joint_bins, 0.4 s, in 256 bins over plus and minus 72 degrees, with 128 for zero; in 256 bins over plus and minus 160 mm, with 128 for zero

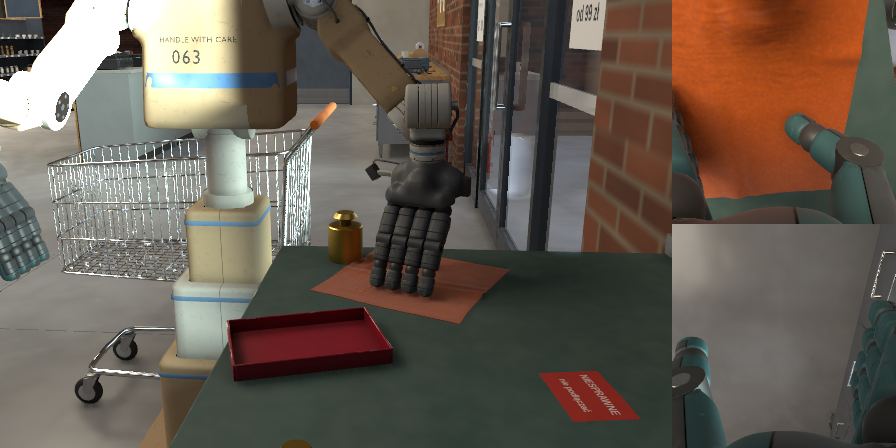R joints 52 14 56 15 -106 -83, 662 -241 77, 0 0 -100, 0 100 0, 156, tips 0 -96 181, 43 93 184, 14 93 184, -14 93 184, -43 93 184. L joints 21 41 84 39 -109 -23, 478 480 26, -8 3 -100, -90 42 9, 102, tips 0 15 180, 43 -113 174, 14 -113 174, -14 -113 174, -43 -113 174. Torso joints 578. Camera 1566 424 401, -96 -9 -28, -9 100 -1

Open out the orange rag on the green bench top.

128 128 128 128 128 128 255 128 128 128 128 128 128 128 128 128 128 128 128 128 128 128 125 131 129 132 129 134 166 128 128 128 128 128 128 128 128 128 128 128 128 128 128 128 128
